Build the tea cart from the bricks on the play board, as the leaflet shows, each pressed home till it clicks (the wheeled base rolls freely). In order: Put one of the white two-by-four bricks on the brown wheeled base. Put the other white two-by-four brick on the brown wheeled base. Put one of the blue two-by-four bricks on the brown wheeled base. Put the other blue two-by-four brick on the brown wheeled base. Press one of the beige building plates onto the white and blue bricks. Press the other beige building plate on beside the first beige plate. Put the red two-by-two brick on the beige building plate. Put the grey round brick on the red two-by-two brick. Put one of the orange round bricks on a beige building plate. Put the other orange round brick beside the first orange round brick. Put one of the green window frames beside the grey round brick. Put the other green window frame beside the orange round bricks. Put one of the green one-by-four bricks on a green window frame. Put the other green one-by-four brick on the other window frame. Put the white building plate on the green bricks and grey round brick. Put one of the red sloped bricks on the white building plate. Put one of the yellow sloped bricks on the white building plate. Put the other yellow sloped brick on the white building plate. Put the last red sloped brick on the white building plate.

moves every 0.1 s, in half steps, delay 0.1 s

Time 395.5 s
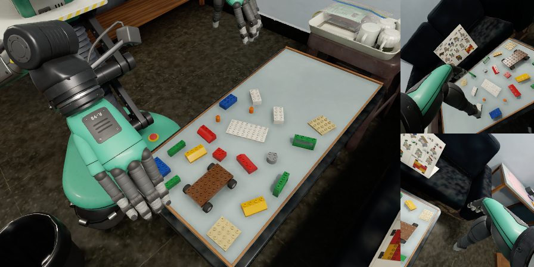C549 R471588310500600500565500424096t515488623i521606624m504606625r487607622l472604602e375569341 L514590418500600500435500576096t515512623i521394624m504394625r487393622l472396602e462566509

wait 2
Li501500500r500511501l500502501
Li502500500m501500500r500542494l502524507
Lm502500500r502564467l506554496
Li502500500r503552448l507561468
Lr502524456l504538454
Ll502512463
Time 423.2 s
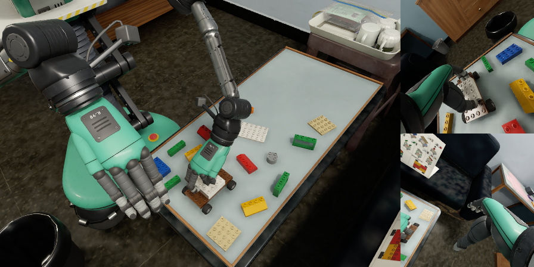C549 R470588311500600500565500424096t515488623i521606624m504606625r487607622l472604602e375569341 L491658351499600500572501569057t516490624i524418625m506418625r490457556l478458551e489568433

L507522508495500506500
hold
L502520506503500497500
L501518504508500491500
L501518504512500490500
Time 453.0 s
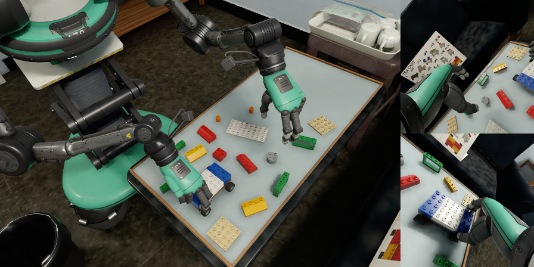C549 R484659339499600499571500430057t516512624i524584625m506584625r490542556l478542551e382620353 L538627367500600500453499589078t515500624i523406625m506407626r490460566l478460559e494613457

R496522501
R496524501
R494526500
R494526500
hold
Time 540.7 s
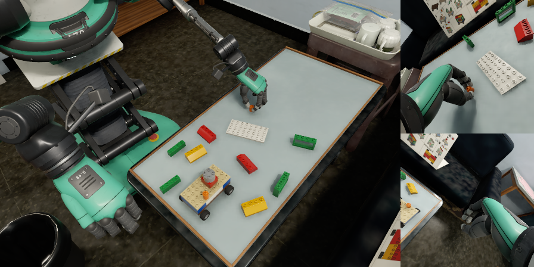C549 R459609304500600500577500436009t515535624i523559626m506559625r490540566l479539560e357580311 L533663424500600500413500549009t515466625i524442625m507443625r490460565l479461559e465597505

L496476501i499503499r500500497
L498492501r500500497l500500498
Ll500500498
Lr500499498l500499498
L499494498500502500500
L495480491500504500500i500504499l500499498
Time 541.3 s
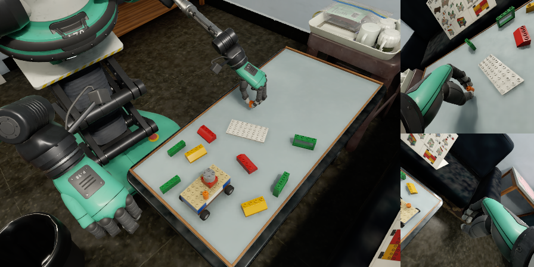C549 R459609304500600500577500436009t515535624i523559626m506559625r490540566l479539560e357580311 L533659424500600500413500549009t515466624i524442625m507442626r490460561l479460555e465595506

L486468477500510500500r500499499
L470464451500518500500m499504498
L456464428500526500500t500493498r500499499e543500491
L446462414500532500500e555502482
L440462410500536500500t500492498r500499499e559508475
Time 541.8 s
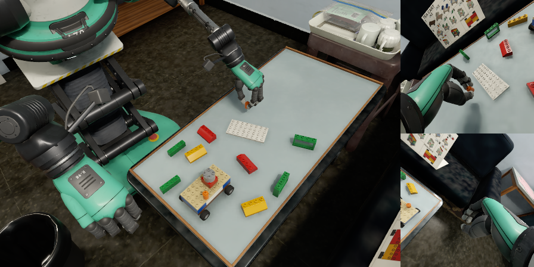C549 R459609304500600500577500436009t515535624i523559626m506559625r490540566l479539560e357580311 L527651414500600500420500560009t515466624i524443625m506443625r490458559l478459553e471594506

L437462409498536501500e562514464
L439462408498536501500l500499499
L441458407498536501500t501493498r499500499
L443456405498536501500
L443456405499536503500
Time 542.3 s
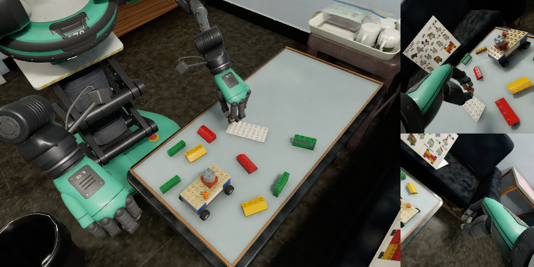C549 R459609304500600500577500436009t515535624i523559626m506559625r490540566l479539560e357580311 L511641389501600500444501583008t515466624i524443626m506443625r490457558l478459552e488598495

L443458405499536503500
L443460405498536501500
L443460405498536501500
L444464404499536503500
L445476406499534503500
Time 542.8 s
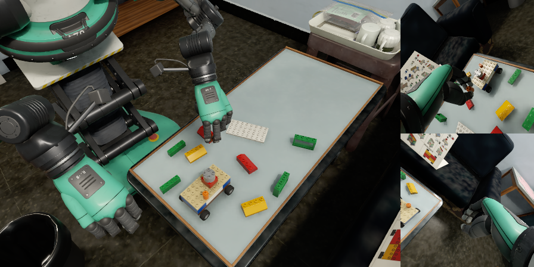C549 R459609304500600500577500436009t515535624i523559626m506559625r490540566l479539560e357580311 L495630364500600500475500597008t515466624i524443626m506443625r489458558l478458552e498608468

L449510418496530501500
L459544436496524501500
L475568466498514501500
L489576491
L496568499
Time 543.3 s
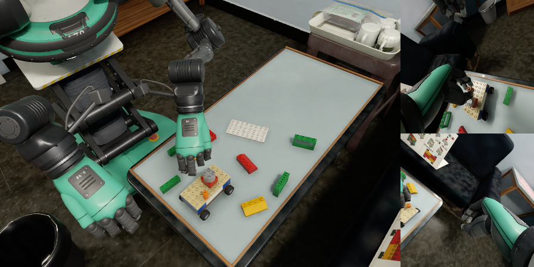C549 R459609304500600500577500436009t515535624i523559626m506559625r490540566l479539560e357580311 L484636345500600500499500600008t515466624i524443626m506443625r489458558l478458552e497612449

L500548500
L500526500
L502512499
hold
hold
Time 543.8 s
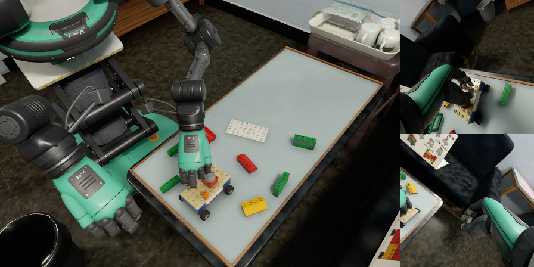C549 R459609304500600500577500436009t515535624i523559626m506559625r490540566l479539560e357580311 L484647345500600499499501600008t515466624i524443626m506443625r489458558l478458552e494614452

hold
L501510502498500501500t500491497i498505498
L501518502t500490497i498506498m500505498r500500499
L501516502l500500499
L501508502t501490497
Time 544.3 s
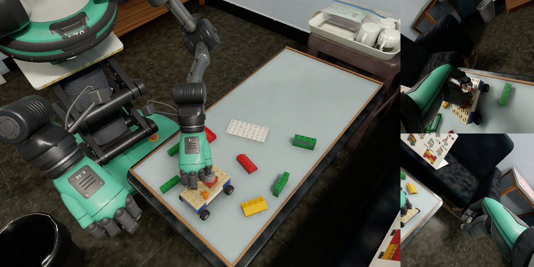C549 R459609304500600500577500436009t515535624i523559626m506559625r490540566l479539560e357580311 L484649345499600498499502600008t514466624i524443625m506443625r489458557l478458552e494614453

L500506500r500499499
L500506500
L499502498
hold
hold
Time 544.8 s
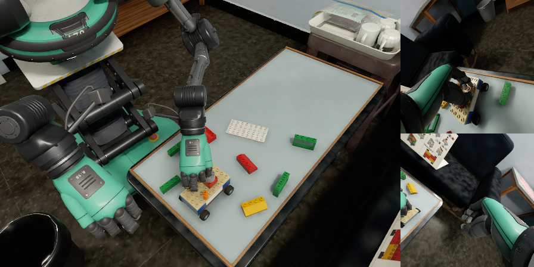C549 R459609304500600500577500436009t515535624i523559626m506559625r490540566l479539560e357580311 L484651345499600498499502600008t514466624i524443625m506443625r490457556l478458551e493614453

L504500499
L505500503
L502500506
L497502505
L494502502
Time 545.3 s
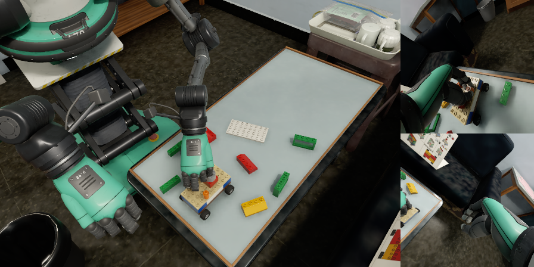C549 R459609304500600500577500436009t515535624i523559626m506559625r490540566l479539560e357580311 L484651345499600498499502600008t514466624i524443625m506443625r490457556l478458551e493614454

L494500500
L497502497
hold
L502504499
L503508501
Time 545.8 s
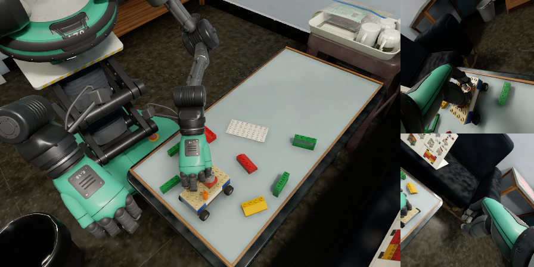C549 R459609304500600500577500436009t515535624i523559626m506559625r490540566l479539560e357580311 L483651345499600498499502600008t514466624i524443625m506443625r490457556l478458551e493614453

L503510501
hold
L503510501
hold
L503510501
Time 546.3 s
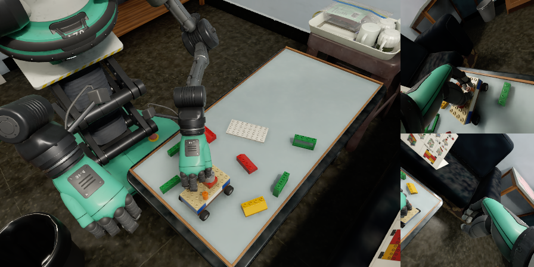C549 R459609304500600500577500436009t515535624i523559626m506559625r490540566l479539560e357580311 L483652345499600497499503600007t515466624i523443625m506444625r490457556l478458551e493614454

hold
hold
L503512501m500503499
L503514501
hold
hold
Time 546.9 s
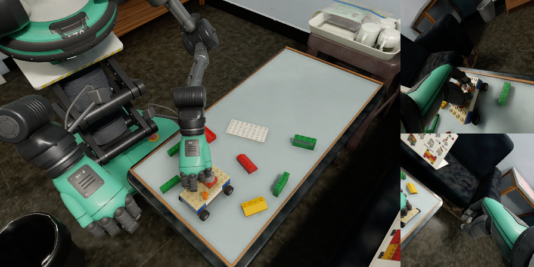C549 R459609304500600500577500436009t515535624i523559626m506559625r490540566l479539560e357580311 L483652345499600497499503600007t515466624i523443625m506444625r490457556l478458551e493614454

hold
L504506501
L504502501
hold
hold
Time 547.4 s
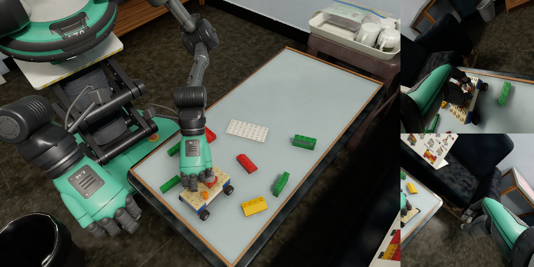C549 R459609304500600500577500436009t515535624i523559626m506559625r490540566l479539560e357580311 L484652345499600498499502600008t515466624i524443625m506444625r490457556l478458551e493614454

hold
L502494499
L502486499
L500486500504500499500
L496492501506500498500
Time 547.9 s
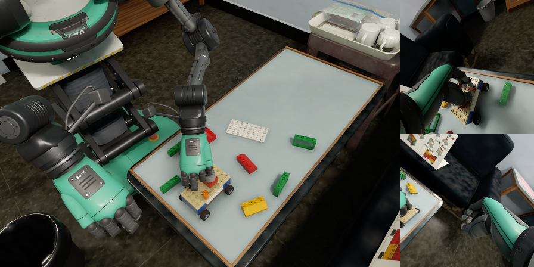C549 R459609304500600500577500436009t515535624i523559626m506559625r490540566l479539560e357580311 L484650345499600498499502600008t514466624i524443625m506443625r490457556l478458551e493614453

L496500499
L497506499503500501500
L500508500
L500506500
L497504499
